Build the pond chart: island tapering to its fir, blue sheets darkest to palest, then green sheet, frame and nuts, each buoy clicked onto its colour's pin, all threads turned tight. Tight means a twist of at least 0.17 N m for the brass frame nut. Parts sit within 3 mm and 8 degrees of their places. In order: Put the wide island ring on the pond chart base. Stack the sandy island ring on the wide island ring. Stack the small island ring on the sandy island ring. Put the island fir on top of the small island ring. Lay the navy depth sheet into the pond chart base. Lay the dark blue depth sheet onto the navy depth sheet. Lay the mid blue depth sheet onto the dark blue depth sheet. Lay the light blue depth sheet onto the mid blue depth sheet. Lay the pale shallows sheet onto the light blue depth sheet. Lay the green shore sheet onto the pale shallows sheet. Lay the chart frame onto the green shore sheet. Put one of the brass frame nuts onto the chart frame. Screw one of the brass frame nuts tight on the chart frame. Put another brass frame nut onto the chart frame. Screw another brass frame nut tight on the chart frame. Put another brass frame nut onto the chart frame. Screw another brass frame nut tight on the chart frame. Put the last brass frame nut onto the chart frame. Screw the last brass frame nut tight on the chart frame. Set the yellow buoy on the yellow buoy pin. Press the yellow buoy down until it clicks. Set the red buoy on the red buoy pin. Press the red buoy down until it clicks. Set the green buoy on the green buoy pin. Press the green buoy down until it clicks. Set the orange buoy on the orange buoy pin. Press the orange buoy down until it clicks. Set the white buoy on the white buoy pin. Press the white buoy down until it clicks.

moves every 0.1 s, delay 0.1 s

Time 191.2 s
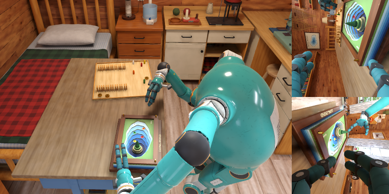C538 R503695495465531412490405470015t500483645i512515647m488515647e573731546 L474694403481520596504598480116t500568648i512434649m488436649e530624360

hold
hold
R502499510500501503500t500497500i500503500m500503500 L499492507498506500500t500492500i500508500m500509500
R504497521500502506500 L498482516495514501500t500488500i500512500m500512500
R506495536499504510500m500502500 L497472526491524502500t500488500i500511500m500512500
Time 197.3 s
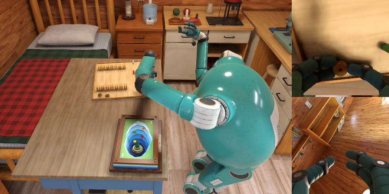C538 R553637602432445452573453451020t500480645i512518647m488518647e591725580 L504723560500600500506500600017t500519629i512486630m488485631e497660486

L500495500
L500488499500499500500
L498479494500496500500
L495474486500491500500
L487476469500479500500
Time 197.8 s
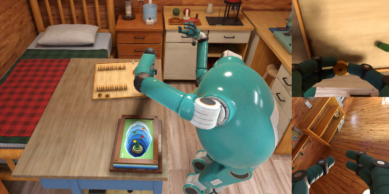C538 R553637602432444452573453451020t500480645i512518647m488518647e591725580 L503716558500600500502500600017t500519629i512486630m488485631e496657484

L481483454500467500500
L478486445500462500500
L479486444500461499500t500495498i500503499m500504498
L479488443499460499500m500505498
L479490442499460499500i500504499
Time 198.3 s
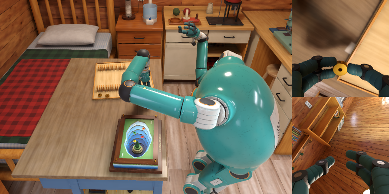C538 R553637602432445452573453451020t500480645i512518647m488518647e591725580 L493707532500600501443499582017t500519629i512486630m488485631e481652461

L479491442499460500500
L480492441499460500500
L481492442499461499500
L481494443499461499500
L482495444499461499500
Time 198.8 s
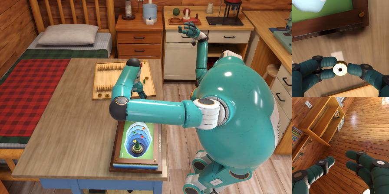C538 R553637602432445452573453451020t500480645i512518647m488518647e591725580 L482702500500600501402500521017t500519629i512486631m488485631e475649429

L482496443499460500500e512487444
L482496443499460500500
L482497444499460499500
L483498442499460499500t500496498i500503498m500504498
L484499442499461500500t500497499i500502499
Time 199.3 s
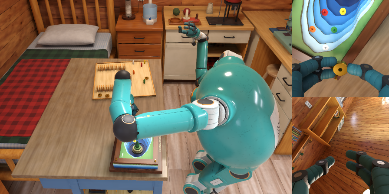C538 R553638602432445452573453451020t500480645i512518647m488518647e591725580 L473701469501600501414501448017t500519629i512486631m488485631e482643398

L484500442499462500500
L485501441499462500500
L486503440499461500500
L487505440499461500500
L488506444500463500500
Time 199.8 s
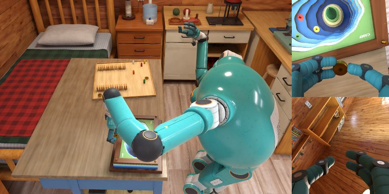C538 R553637602432445452573453451020t500480645i512518647m488518647e591725580 L465701437500600500471500404017t500519630i512486631m488485631e500638374

L490506449500467500500
L493505461499475500500
L495503474499483500500
L497501488499492500500
hold
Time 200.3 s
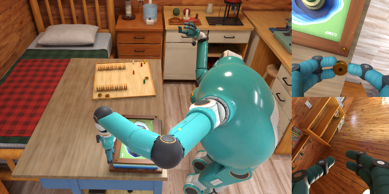C538 R553637602432445452573453451020t500480645i512518647m488518647e591725580 L460704415501600500520500402017t500519630i512486631m488485631e513633365

L500500500
L500500500500500501500
hold
hold
hold
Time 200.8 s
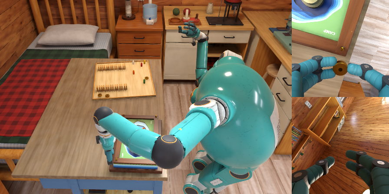C538 R553637602432445452573453451020t500480645i512518647m488518647e591725580 L460704415500600500520500402017t500519630i512486631m488485631e514633365

L503500501
L505501501
L505501501
L505501500
L506501500
L506501501
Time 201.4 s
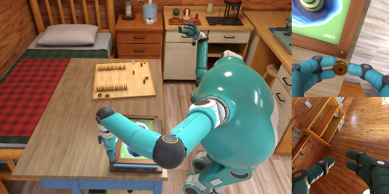C538 R553637602432445452573453451020t500480645i512518647m488518647e591725580 L462704415500600500520500402017t500519630i512486631m488485631e515632364

L505501501
L505501501
L506501501
L506501500
L505501500
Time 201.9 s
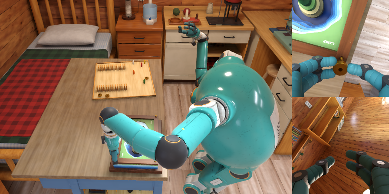C538 R553637602432445452573453451020t500480645i512518647m488518647e591725580 L466705416500600500520500402017t500519630i512486631m488485631e516632363

L503503500
L501505500
L501506500
L500506500
L500505500
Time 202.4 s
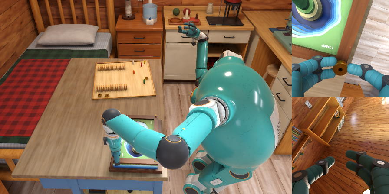C538 R553637602432445452573453451020t500480645i512518647m488518647e591725580 L467707416500600500520500402017t500519630i512486631m488485631e517631363

L500505500
hold
hold
hold
L501501501
L501503501t500496498
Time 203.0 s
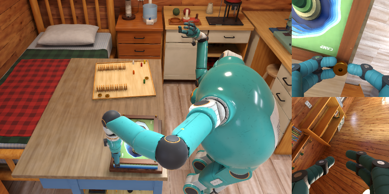C538 R553637602432445452573453451020t500480645i512518647m488518647e591725580 L467709416500600500520500402017t500520630i512486631m488485631e516632363

L500503500t500495498
L500499500i500503499
Lt500495498
hold
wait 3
L501500500501522499500
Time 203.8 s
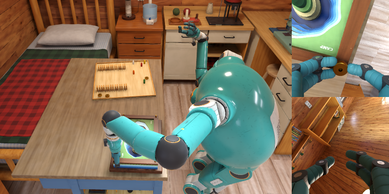C538 R553637602432445452573453451020t500480645i512518647m488518647e591725580 L467709416500600500520500402017t500519630i512486631m488485631e516632363

L501500500501544499500i500502499
L500500501500552500500
L500500501500553500500i500503498
L500500501501553500500
L501500501501553500500
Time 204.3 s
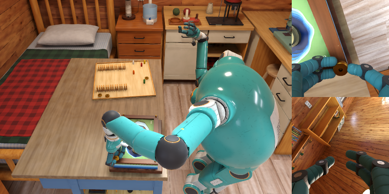C538 R553637602432445452573453451020t500480645i512518647m488518647e591725580 L467709416501600500451500413017t500519630i512487631m488485631e516632363

L501500501500553500500
L501500501500553500500
L501500501501554500500
L501500501501553500500
L501500502500554500500
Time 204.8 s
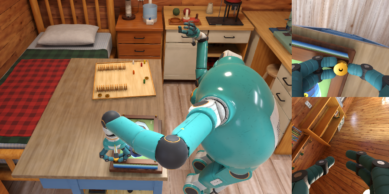C538 R553637602432445452573453451020t500480645i512518647m488518647e591725580 L467709416500600500400500493017t500520630i512487630m488486630e517631363

L501500502500553500500
L501500501501553500500
L501499501501553500500
L501499501500553500500
L502500501500554500500
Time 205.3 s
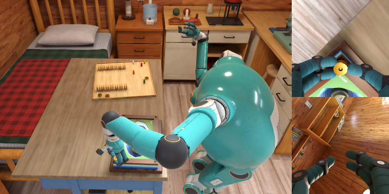C538 R553637602432445452573453451020t500480645i512518647m488518647e591725580 L467709416500600501440500580017t500519629i512486630m488486630e517631363

L502500501500553500500
L501499501500553500500
L501499501501553500500
L501500501501553500500e500503499
L501500501500553500500
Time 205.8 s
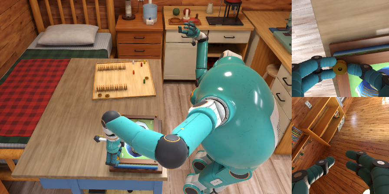C538 R553637602432445452573453451020t500480645i512518647m488518647e591725580 L467709416500600500534500594016t500519629i512485630m488485631e516631364

L501499501500554500500
L501499500501553500500
L501499500501553500500
L501499501500553500500
L501500501500553500500i500504499m500503499
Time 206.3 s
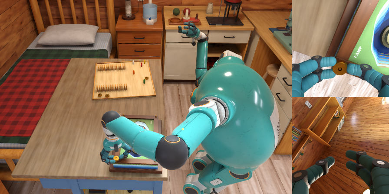C538 R553637602432445452573453451020t500480645i512518647m488518647e591725580 L467709416500600501597500522017t500519629i512485630m488485631e517632363

L501500501500553500500t500499500i500501500m500501500
L501499501500546500500t500501500i500499500m500499500
L501499501500508500500t500502500i500498500m500498500
L501499501500468500500t500503500i500497500m500497500
L500499500500449500500t500505500i500495500m500496500
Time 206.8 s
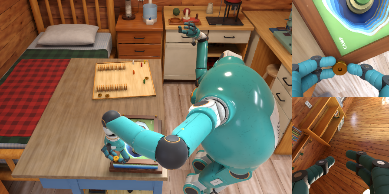C538 R553637602432445452573453451020t500480645i512518647m488518647e591725580 L467709416500600500588500453020t500520630i512484631m488483631e516631363

L500499499499446500500i500494500m500494499
L500499499499445500500t500502500
L500500500500446500500
L500500500500446500500m500499500
L500500500499446500500
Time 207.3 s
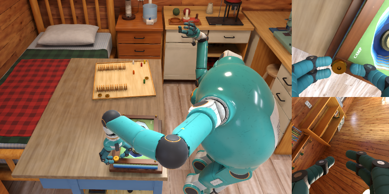C538 R553637602432445452573453451020t500480645i512518647m488518647e591725580 L467709416500600500588500548030t500524630i512478631m488477630e517631363

L500499500499446500500
L500500500500446500500e500503499
L499500500500446500500
L499500501499446500500
L500500500499446500500
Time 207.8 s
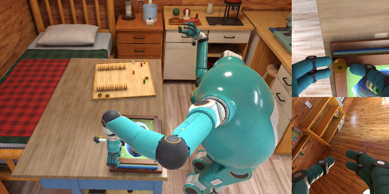C538 R553637602432445452573453451020t500480645i512518647m488518647e591725580 L467708416500600501505499600031t500524630i512477631m488476631e517632363

L500500500499446501500
L500500500499445500500
L500500500500445500500
L500500500500446500500
L500500500499446500500
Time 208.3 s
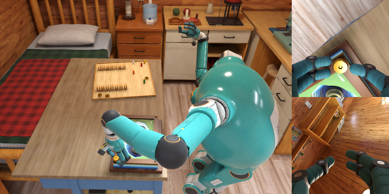C538 R553637602432445452573453451020t500480645i512518647m488518647e591725580 L467708416500600500417500556031t500524630i512477631m488476631e516631363

L500500500499445500500
L500500500499445500500
L500500500500446500500
L500500500500446500500t500499500i500501500
L500501499499446500500t500497499i500502499m500502500
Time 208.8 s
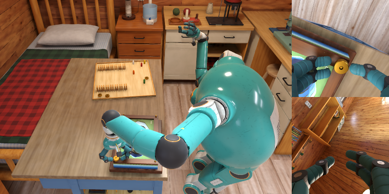C538 R553637602432445452573453451020t500480645i512518647m488518647e591725580 L467708416500600500409501459031t500524630i512477631m488476631e516631364

L500501500499445500500t500498500i500501500
L500501500500446500500t500498499i500502499
L500500500500445500500t500498500i500503500m500503500
L500500500499446500500t500496500i500505500m500505500e499503499
L500500500499450500500i500505500m500505500
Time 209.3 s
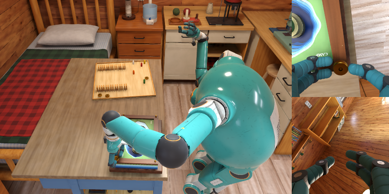C538 R553637602432445452573453451020t500480645i512518647m488518647e591725580 L467709416500600500488501401026t500522629i512480630m488479630e517631364

L500500501500468500500t500499500i500505500m500505500
L500500500500488500500t500502500i500505500m500505500
Li500505500m500501500
L500500500t500499499i500500499
L500500500500504500500t500496499i500501499m500502499
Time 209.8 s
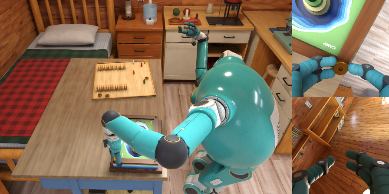C538 R553637602432445452573453451020t500480645i512518647m488518647e591725580 L467709416500600500536500407020t500522630i512486631m488484631e516632363

L500500499500523500500t500495498i500501498m500503498
L500500500500543500500i500502499
L500500500501552500500t500496499i500504499m500504499
L500500500501554500500
L500500500500554500500t500495498m500504499
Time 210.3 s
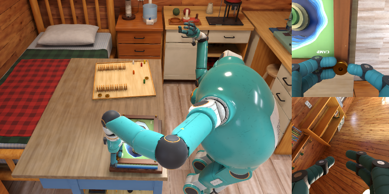C538 R553637602432445452573453451020t500480645i512518647m488518647e591725580 L467709416500600500483500401017t500520629i512486630m488485630e516631363

L500500500500554500500i500504498m500504498
L500500501501555500500
L500500501501555500500
L500500501500554500500
L500500501500554500500
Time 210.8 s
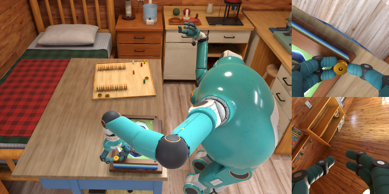C538 R553637602432445452573453451020t500480645i512518647m488518647e591725580 L467709416500600501407500463017t500519630i512486630m488486630e517631363

L500499501501555500500
L500499501501555500500
L501500501500554500500
L501500501500554500500
L501499501500554500500
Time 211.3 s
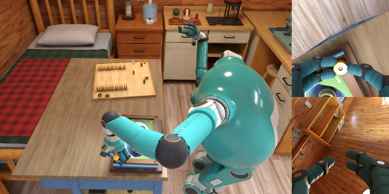C538 R553637602432445452573453451020t500480645i512518647m488518647e591725580 L467709416500600500420500560017t500519630i512486630m488486630e517631364

L501499501501554500500e499504499
L501500501501555499500
L501500501500558500500
L501499501500555500500
L501499501500554500500
